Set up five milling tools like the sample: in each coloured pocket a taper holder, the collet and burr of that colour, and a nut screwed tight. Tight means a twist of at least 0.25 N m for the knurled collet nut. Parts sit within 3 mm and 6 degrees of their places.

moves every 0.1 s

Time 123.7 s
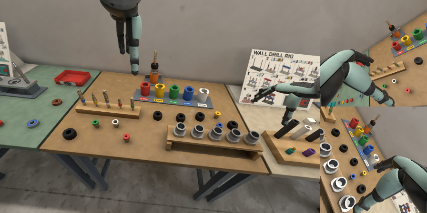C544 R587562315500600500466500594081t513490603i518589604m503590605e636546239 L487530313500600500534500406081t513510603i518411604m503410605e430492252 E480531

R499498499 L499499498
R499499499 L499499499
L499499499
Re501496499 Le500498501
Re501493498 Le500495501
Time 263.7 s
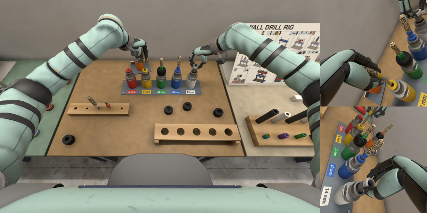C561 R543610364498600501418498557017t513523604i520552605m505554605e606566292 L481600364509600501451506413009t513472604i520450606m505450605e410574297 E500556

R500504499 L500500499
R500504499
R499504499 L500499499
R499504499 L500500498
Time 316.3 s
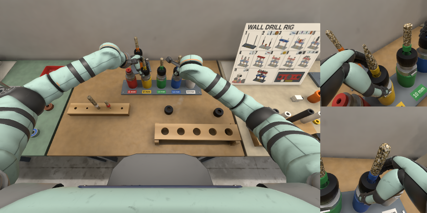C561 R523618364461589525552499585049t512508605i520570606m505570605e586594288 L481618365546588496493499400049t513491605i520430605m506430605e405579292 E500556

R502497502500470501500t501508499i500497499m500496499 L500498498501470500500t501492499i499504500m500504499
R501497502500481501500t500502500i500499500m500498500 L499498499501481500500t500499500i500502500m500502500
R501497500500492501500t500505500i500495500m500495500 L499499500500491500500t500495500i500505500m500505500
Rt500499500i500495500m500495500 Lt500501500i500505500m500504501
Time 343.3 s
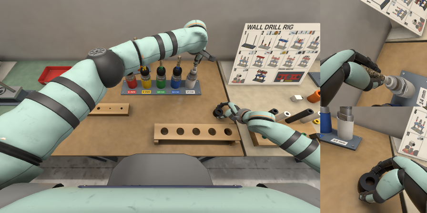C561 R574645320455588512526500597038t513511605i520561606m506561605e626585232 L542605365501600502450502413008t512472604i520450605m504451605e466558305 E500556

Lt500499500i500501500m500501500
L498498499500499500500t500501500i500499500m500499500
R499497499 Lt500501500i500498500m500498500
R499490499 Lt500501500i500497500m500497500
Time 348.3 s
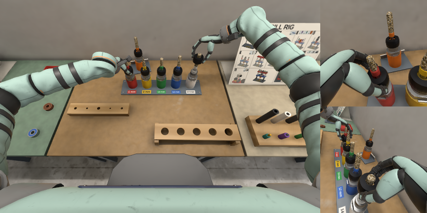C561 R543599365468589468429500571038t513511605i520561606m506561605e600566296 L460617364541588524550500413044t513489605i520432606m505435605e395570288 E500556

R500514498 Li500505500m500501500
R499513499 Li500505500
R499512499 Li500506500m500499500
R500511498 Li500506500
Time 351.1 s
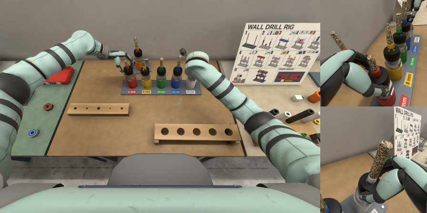C561 R544617364481588543592500539038t513512604i520562605m505562606e583598284 L461617365536588470435500424039t514489604i520438605m506438605e401567294 E500556

R498499497500509500500t501500500i500501500m501500500 L500498498500505500500t499500500i500501500m500501500
R499499498500495499500t501499500i500501500m500501500e498504497 L499498498500494501500t500501500i500499500m500499500
R500499499500484499500t501498500i500501500m500501500 L499498498500482501500t500502500i500499500m500499500
R501498499500476500500t500498500i500502500m500502500 L498499497500475500500t500502500i500498500m500498500
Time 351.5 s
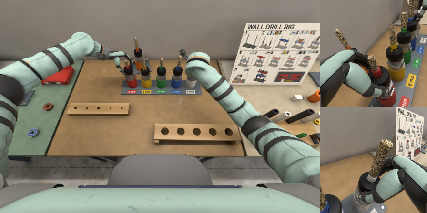C561 R544617364477588541586499550042t514510604i521565606m505565606e581601282 L460617365539589476448500415043t513492605i520436606m506437605e399566293 E500556

R502498500500472500500t500497500i500502500m500502500 L499499496500471500500t500503500i500497500m500497500
R502499500500471500500t500495500i500508500m500508499 L499499496500469500500t500504500i500491500m500492500
R502498501500469501500t499497500i500508499m500508499 L500498495500469500500t500502500
R502498501499468501500t499499500i500505500m500505500 L502499495499468500500t499500500i500495500e495504494
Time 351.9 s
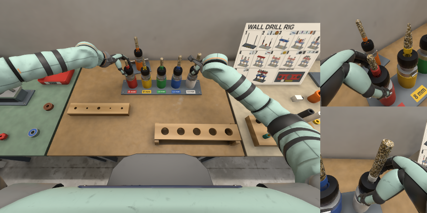C561 R543617364461589526555500583054t513506605i521572605m505572605e598594281 L460617364546589495492499400053t513495605i520428606m506430605e392557290 E500556

R502498501499467501500 L502499497500467500500e499529491
R502498502500464501500i499499500m501499500 L500498498501463500500
R502499502500458501500 L499498497501455500500t500499500
R502499503499453501500t500505500i500497500m500496500 L501498497501449500500t500496500i500503500m500504500
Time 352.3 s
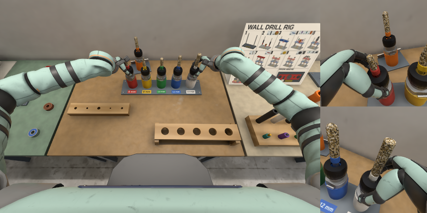C561 R543618364454589498498501600053t513507604i520572605m506572605e608583281 L460617364541588523551499414053t513493605i520428606m506429605e394569288 E500556

R502497505500452501500i500495500m500495500 L503498498501448501500t500495500i500504500m500505500
R501496505500454501500t500505500i500495500m500495500 L503498498501451502500t500495500i500504500e555546511
R498496502500463502500t500504500i500495500m500495500 L503498498500461502500t500495500i500505500m500505500e558554500
R497496500501474502500t500504500i500495500m500495500 L501501497499473501500t500496500i500505500m500505500e554549490
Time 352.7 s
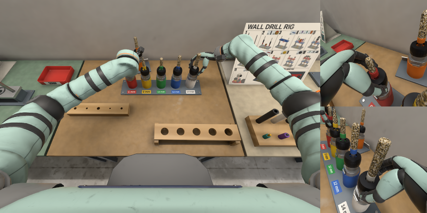C561 R544617365462588472441500581042t513512605i520566605m505566605e601578289 L461616364519588544593499462042t513488605i520433606m506434605e413586291 E500556

Rt499500500i500495500m500495500 L499501496499487501500t500496500i500505500m499500500e535531490
Ri500499500m500499500 Lt500501500i500506500m500499500e514513494
R499497497500502499500t500506499i500498499m500498499 L499501497500501501500i500503500
R499498497500506499500t501511498i499495499m500495498 L499500498500505501500t500495499i499503499m500504499e497503497
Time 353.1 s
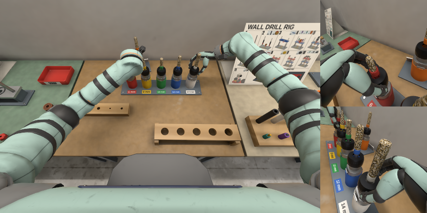C561 R543617365463588471438500579040t512512604i520565605m505565605e599577291 L461616364516588544594500467041t513489605i521436606m506433605e422595288 E500556

R500498498500514500500t501514498i499493499m500493498 L498500499500514501500t500489499i499505499m500506499e487502493
R501498497500524500500 L498500499500525500500t501486498i499507499m500507499
R501499496500537499500t502514498i499493499m500493498e523500481 L497499500500538500500t500486498i499508499m500506499
R501499495500546500500t502513498i499492499m500492498e519502481 L496499501499548500500
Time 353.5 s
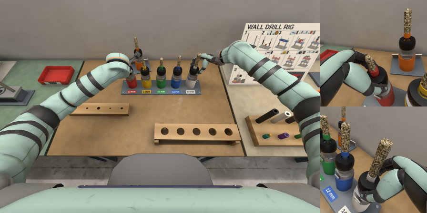C561 R544617365455589489479501598038t512514604i520565605m506564605e607577285 L461617365533589533570501428038t514486605i520437606m506435605e409591286 E500556

R499499494500548501500e507510486 L496500502499552499500
R498499495500548501500 L497500502499552499500t498487498
R498499496501547500500 L497499502499550499500
R498499496501546500500 L498499503500547499500e493479507
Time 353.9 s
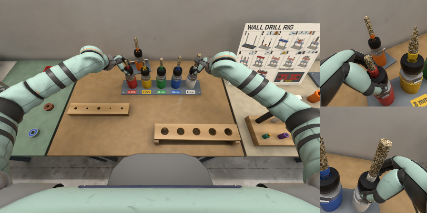C561 R544617364459588522548501588038t512514604i520565605m506564605e606585281 L461617365545589499500499400037t514486605i520437606m506435605e393576284 E500556

R497498497501546500500 L497499504500546499500
R497498498500545499500 L498498504500545499500
R497498498500538499500e442529506 L500498504501539498500
R497498498500530498500e443526499 L500498502500531498500t496487498
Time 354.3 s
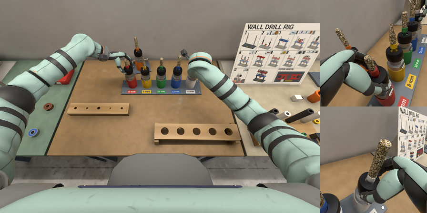C561 R544617364478588542590501544038t511513604i520563605m505563605e585598284 L461617365538588472441500419038t516487605i520438606m506436605e400574291 E500556

R498498498500518499500 L500498501500519499500
R498499498500507499500t504515498i500494499m500494499
Lt495486497i499506499
R499498499
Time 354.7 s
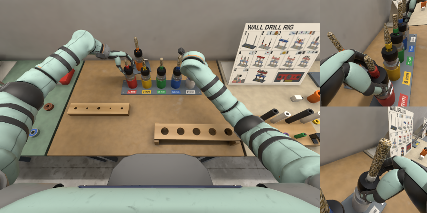C561 R543617364484588544594500534038t512514604i521564605m506564605e575602284 L461617365535588468433500426038t515487605i520438606m506436605e405574295 E500556

L499498500
hold
R500498500
R500498501
hold
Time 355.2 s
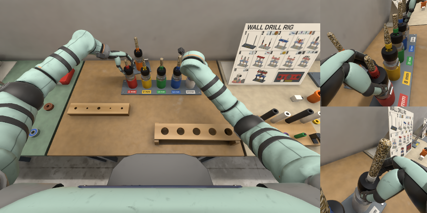C561 R543617364484588544594500534038t512514604i520564605m506564605e575602284 L461617365535588468433500426038t514487604i520438606m506436605e405574295 E500556

R499498501
hold
Lt495486498
Rt504513498i499492499m500492498
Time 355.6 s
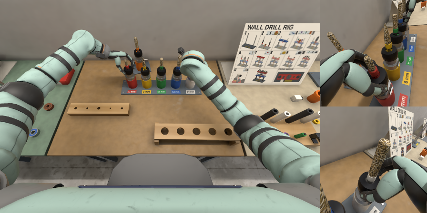C561 R543617365484588544594500534038t511514604i520564605m505564605e575602284 L461617365535588468433500426038t513487605i520438606m506436605e405574295 E500556

R500499500 L500499499
hold
hold
hold
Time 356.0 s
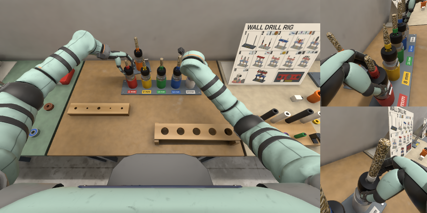C561 R543617364484588544594500534038t512513604i520564605m505564605e575602284 L461617365535588468433500426038t513487605i520438606m506436605e405574295 E500556

R499498500500499500500t503510499i499495499m500495499 L498498501500499500500t497490498i500504499m500503499
R499498500500497500500t501503500i500499500m500499500e501501498 L497498501500497500500t499497500i500501500m500501500
R500499501500488500500t500499500i500501500m500501500e512500496 L497498501500488500500t500501500i500499500m500499500
R501498501500478500500t500499500i500501500m500502500 L497499500500477500500t500501500i499499500m500499500
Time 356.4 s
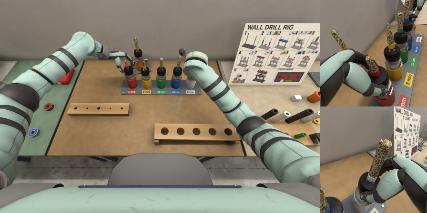C561 R543617365479588542589500546041t511512604i520565605m505565606e578602283 L460617366538589473444499417041t513489605i521436606m506435605e403574293 E500556

R502498501500469500500t500498500i500502500m500502500 L497499498500467500500t500501500i499498500m500498500
R502499501500462500500t500498500i500502500m500502500 L498499496501460500500t500502500i500498500m500497500
R503499501500457501500t500494500i500506500m500506500 L501498493501458500500t500505500i500492500m500494500e485505484
R504499501499455501500t501496500m500505500 L503498493500456499500t500505500i500492500e500523487
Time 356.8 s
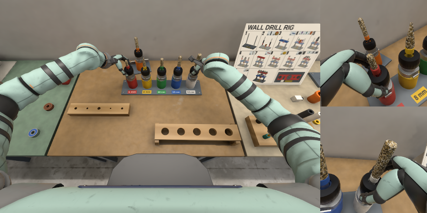C561 R543618365460589522548500588049t511508604i520569606m505570606e598594280 L460617364546589499500499400049t513492605i520431606m506431605e393573285 E500556

R504499501499453501500 L502498496500452500500t500502500
R502498502500451501500 L501498498501449500500i500498500
R502497504500451501500t501506500i500495500m500495500 L501499498501447501500t500495500i500503500m500505500
R502497505500451501500i500495500 L501499498501447501500
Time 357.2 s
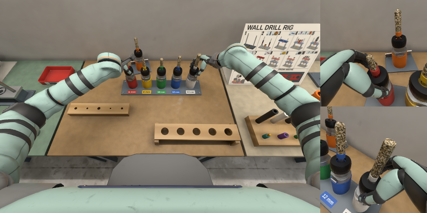C561 R543618365455589492486501599051t512508604i520571605m505571606e607581283 L460617365538588528562499422052t513493605i520428606m506429605e402586285 E500556

R500496504500455502500i500495500m500495500 L502498498501453502500t500496500e564538507
R498496502500465502500t500499500i500495500m500495500 L503498497500463502500t500496500i500504500m500505500e566537499
R498496500501477502500t500499500i500495500m500495500 L502500497499476502500t500496500i500504500m500505500e552526496
Ri500495500m500494500 L500501497t500496500i500505500m499500500
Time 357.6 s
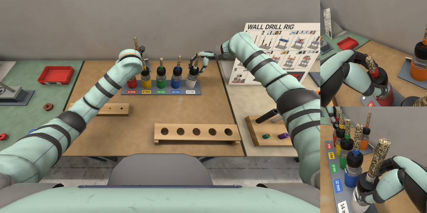C561 R543617365463588470436499577042t513509605i520564606m505563606e598578291 L460616364516588545595499468042t513488605i520433606m506434606e426600285 E500556

R499498498500499500500i500499500m500494500 Lt500501500i500506500e510504497
R500498498500502499500t500502500i500499500m500499500 L499500498500501501500i500506500
R500498497500507499500t500508499i500496499m500497498 L499499498500507500500e496502497
R501499497500516500500t500513499i499493499m500495498 L498499499499516500500t500494499i499503499m500503499e484502494
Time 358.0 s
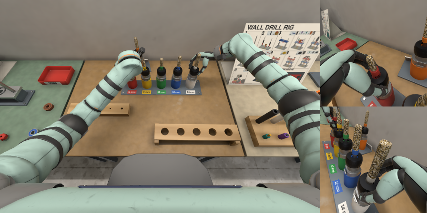C561 R543617365462588473443500582040t513510604i520563605m505563605e599578291 L460617364519588543592500461042t513490605i520437606m505434605e428602283 E500556

R502499497500527500500t501514498i499492498m500492497 L498499500500528500500t501487499i499505499m500505499
R502499496499539499500e523502480 L498499501500541500500t501483497i499507498m500507498
R500499494500546500500t501514499i499492499m500491498e517505481 L497499501500549500500t501485498m500506499
R499499494501548501500t501514498e504514486 L497499502499552499500i499508499
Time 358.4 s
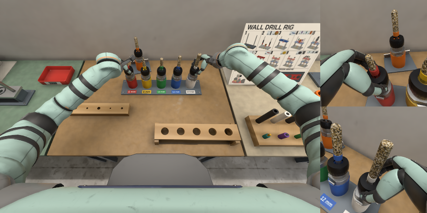C561 R544617365454589499500501600038t512512604i520563605m506563605e608579283 L461617365540589523550500414039t514487605i520436605m505436605e406594282 E500556

R498499495500549501500i499491499 L498499502499552499500t500486498
R498499496501550500500 L498499502500551499500
R497499496501551500500 L498499503500551499500e496478513
R496499496501550500500 L498499504500551499500
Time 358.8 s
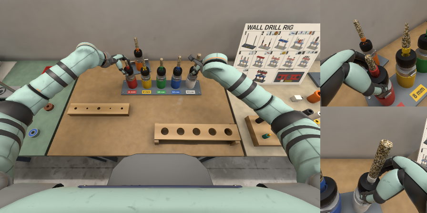C561 R544618365465588532569501573038t512512604i521562606m506563606e599591282 L460618365544589488475499403039t515487605i520436606m505436605e396581284 E500556

R496498497501545499500 L499498504500546499500
R496498498500535499500t503514498e438529503 L501497503500536498500t497486498
R496498498500523499500t502508499i499496499m500495498e449522498 L501497501500524499500t498492499i500504499m500503499
Rt501501500i501500500m500499500e472511497 Lt500499500i500501500m500499500
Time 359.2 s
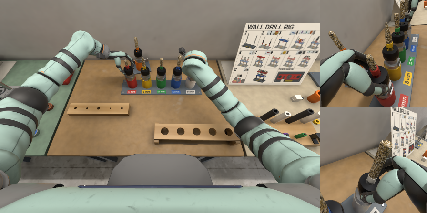C561 R544617364482588544593501537038t511511604i520562606m506563606e576603283 L461617365535588470435500424039t515488605i520437606m505437605e406578293 E500556

R499499499500497499500t501499500i500501500m500501500e495503497 L499497499500496500500t500501500i500499500
R500499499500485500500t501498500i500502500m500501500e517498497 L499497498500484500500t500501500i500498500m500498500
R501498500500473500500t501498500i500502500m500502500 L498498497500472500500t500501500i500497500m500497500
R502498501500461500500t500497500i500503500m500502500 L498499496499459500500t500502500i500497500m500496500
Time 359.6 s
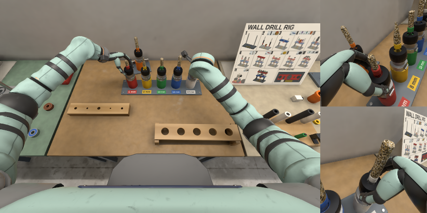C561 R543617365471588537579500562044t512509604i521565606m505566606e583602281 L460617365542589481461499408044t515491605i520434606m505434605e400579288 E500556

R503499501500453500500t500494500i500508499m500508499 L500500495499452500500t499505500i500493500m500494500e480504480
R503499501500451501500t500497500i499507500 L502499494500451500500t498503500e495515486
R503498502499451501500m500504499 L502498495501450500500e511524493
R503498503499451501500t501501500 L501498497501449500500i500499500
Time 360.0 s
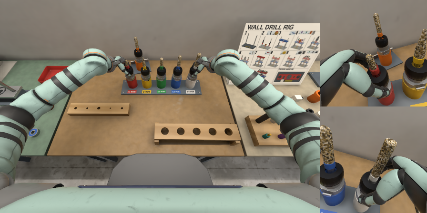C561 R543618365455589506516501599054t512506604i520572606m505573605e604589280 L460617365544588515535499406053t513494605i520428606m505429605e396584282 E500556

R502497504500450501500t501506500i500496500m500495500 L501499498501448501500t499496500i500504500m501504501
R502497505500451501500t500506500 L502499498500447501500
R501496504500455502500t500506500m500495500 L502498497500452501500m500505500
R498496502500463502500t500505500i500496500m500495500 L503499497500462502500t500497500i500505500m500505500e566527501
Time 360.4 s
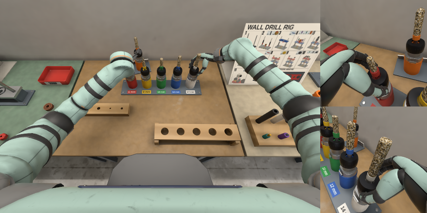C561 R544618365460588475449501586045t513511604i520568606m505567605e602580287 L460616365523588542589499454045t513490605i520432606m505433605e417598284 E500556

R497496500501475501500t500499500i500495500m500495500 L502500497500474502500t500497500i500505500m500506500e556521497
Rt500499500i500495500m500495500 L500501497499488502500t500497500i500506500m500505500
R498497498500499500500i500495500m500495500 L500501497499498502500t500496500i500506500m500500499e511504498
R499497498499502500500t500501500i500499500m500499500 L500500498499502501500t500500499i500502499m500502499e506503497
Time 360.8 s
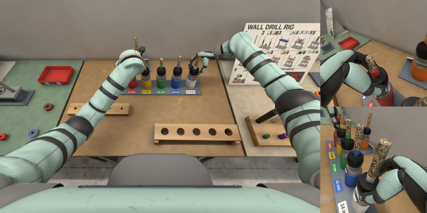C561 R543617365464588471437500578041t513509604i520563606m505563605e597579291 L460617364515588545595500468040t513488605i521437606m506435606e432604282 E500556

R500498498500506500500t500507499i500497499m500498499 L499499498499506500500t500495499i499503499m500504499e498502497
R501499498500515500500t501513499i499495499m500496499 L499499499500515501500t500490499i499505499m500507499
R501499497500526500500t501515498i499493498m500494498e518506483 L498499499500527501500t500486498i499507499m499508498
R501499496500538499500i499494499 L497499500499540500500
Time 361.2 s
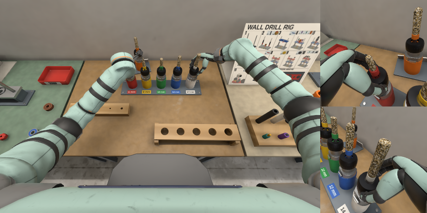C561 R544618365457589482464501593038t512512604i520563605m506562605e603580287 L460617365527588538580501440038t514487604i520437605m505436605e422603281 E500556

R500499495500545500500t502514498i499492499m500493498e518506480 L497500502499548499500t500486498i499509499m500509498
R498499494500548501500e504515485 L497500502499551499500t499487498
R497499495500549501500e489524492 L497500502499552499500i499508499
R497499496501549500500 L498500502499552499500e475471505
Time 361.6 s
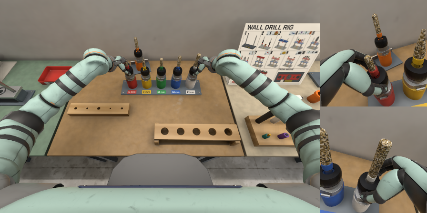C561 R544618365456588516535501594038t511513604i520563605m506563605e606586280 L461617365545589506515499401037t514487604i520438606m506436605e399589281 E500556

R497499497501550500500 L498499503500551499500
R496499497500550500500 L498499504500551499500
R496498498500546499500 L498499504500547498500
R496498499500536498500 L499498503500538498500
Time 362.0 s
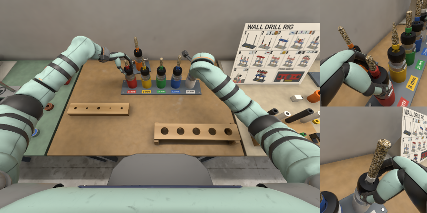C561 R544617365476588542587501549038t510511604i520562605m506562605e586599283 L460617366539588474446499416038t516488605i520438606m506437605e402581289 E500556

R496499499500524498500t505515499e451516501 L500498501501526499500t496486498m499507499
R497499499499512499500 L500498500500512500500
R498499499499504499500
hold
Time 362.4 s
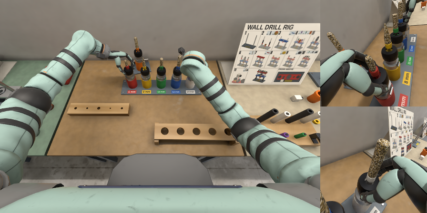C561 R543617364484588545594500534038t511512605i520562605m505562605e573604282 L461617365535588469433500426038t514488605i520439606m505437606e407579294 E500556

hold
R499499500500500500500 L499499499t496485497i499507498
hold
L499499500
Rt506515498m499494499
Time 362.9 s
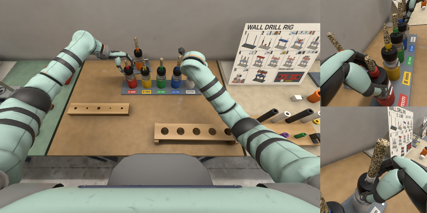C561 R544617364484588545594500534038t511512605i520562605m505562605e573604282 L461617365535588469433500426038t513488604i520439605m505437606e407579294 E500556

Rt504511499i499495499m500496499 Lt498490499i500504500m500505499
R499499500499499499500t501503500i500499500m500499500 L498499500500499500500t499497500i500501500m500501500
R499499501499495499500t500499500i500501500m501501500e500501499 L497499501500496500500t500501500i500499500m500499500
R499499501499486499500t500499500i500501500m500501500 L497499500500487500500t500501500i500499500m500499500
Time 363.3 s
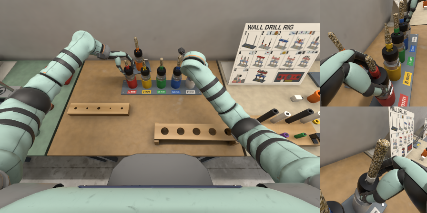C561 R544617365483588545593500536040t511510605i520563606m505563605e573604282 L461617366535589470435500424040t514489605i521437606m505436606e407579293 E500556

R500500500499476500500t500498500i500502500m500502500 L497499498500476500500t499501500i499498500m500498500
R502500501499464500500t500497500i500502500m500502500 L497499496500463500500t500502500i499498500m500497500
R502499501499454500500t500494500i500507500m500506500 L499499494500453500500t500505500i499492500m500492500e476504478
R503498500499450500500t501497500i500507500m500506500 L502498493500450500500t500505500e491512483
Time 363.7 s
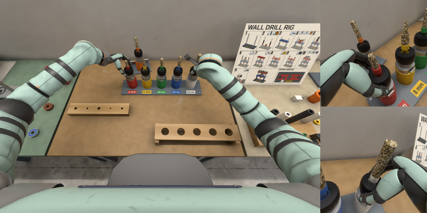C561 R543618365464589530563499578047t511507605i520567606m505567605e594597280 L460618365545589491483499401046t514492605i520433606m505433606e396581283 E500556

R503498501499450501500 L503498495500449500500t499502500i500494500
R503499503499450501500t501501500 L502499497501448500500t499499500
R503499504499450501500t501503500i500497500m500496500e512474511 L501499498501448500500t499496500i500502500m500504500
R502497505500450502500t501505500i500496500m500495500e494483519 L501498498501447501500t500495500i500504500m500505500
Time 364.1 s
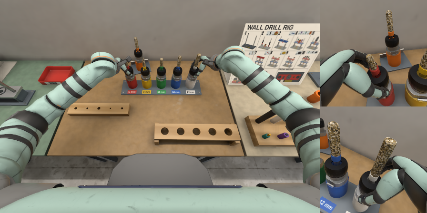C561 R543618365455589500501501600053t512506605i520572606m505571605e606584282 L460617365541588522549499413053t513494605i520428606m505428606e404592282 E500556

R500496504500453502500m500495500e479490525 L502498497500450502500t500495500m500505500
R498496502500462502500t500504500i500496500m500495500e474492526 L503498497500460501500t500496500i500504500m500506500e569527502
R497496500500473502500t500504500i500495500m500495500 L502499497500471502500t500496500i500505500m500506500e562522497
R498496499500487501500t500499500i500495500m500495500 L501501497499486502500t500501500i500505500m500506500
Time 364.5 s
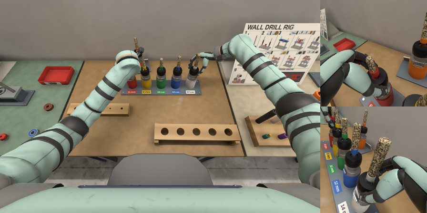C561 R543618365463588471438500579042t513511605i520566606m505564605e597580291 L460617364517588545594499466043t512489605i520433606m505435606e430604282 E500556

Ri500494500m501500500 Li500505500m500500499e514503498
R499498498500501499500t500502500i500498500m500498500 L499500498499501501500i500506500
R500498498500505499500t501509499i500497499m500497499 L500500498499505501500i500506500
R501499498500514500500t501514498i500494498m500494498 L500499499500513500500t500496499i500502499m500504499
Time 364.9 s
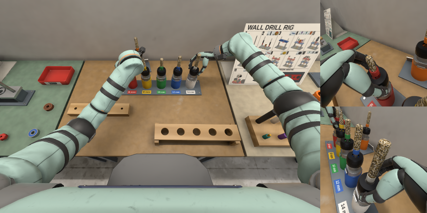C561 R543617365463588471439500579041t512510605i520564606m505564606e597580291 L460617364516588544594500465042t512491605i520438606m505435605e433605281 E500556

R501499497500524500500t501512498 L499499499500524500500t501490499i499505499m500506499
R501499496500535499500t501512498i499493499m500493498 L498499500500537500500t501485498i499507498m500508498
R500499495500544499500t502513498e520506479 L497499501499547500500i499508498m500508498e434472498
R498499494501548500500t502514498i499492499 L497499501499551499500t500487498i499509498m500509498
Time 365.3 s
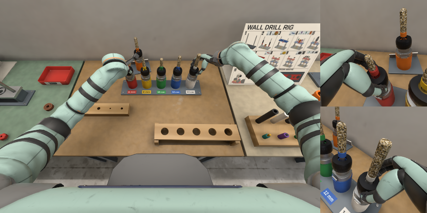C561 R544618365455589492485501599038t512512604i520563605m506562605e607581283 L460617365535589530564501423039t513488604i520438605m505436605e411598280 E500556

R498499495501549501500m500493499 L497499502499552499500
R497499495501549501500 L498499502499552499500
R497499496501550500500t504513499 L498499502500552499500
R496499497500550499500 L498499503500551499500
